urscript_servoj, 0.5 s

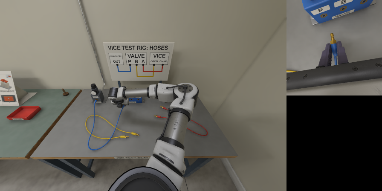R joints 34 102 -101 112 -113 73 -91, 778 151 88, 49 -4 -87, -8 -100 0, 14. Torso joints 641. Base. Head 0 40. Camera 255 0 622, 76 0 -64, 0 -100 0
servoj([0.6011, 1.7735, -1.7581, 1.9625, -1.9774, 1.2743, -1.5939])
rq_move(221)
set_torso([0.641])
set_base([0.000, 0.000, 0.0000])
set_head([-0.0014, 0.7004])

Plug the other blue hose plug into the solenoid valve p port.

servoj([0.5253, 1.7067, -1.8174, 1.7983, -2.0220, 1.1764, -1.7145])
rq_move(255)
set_base([0.000, 0.000, -0.0003])
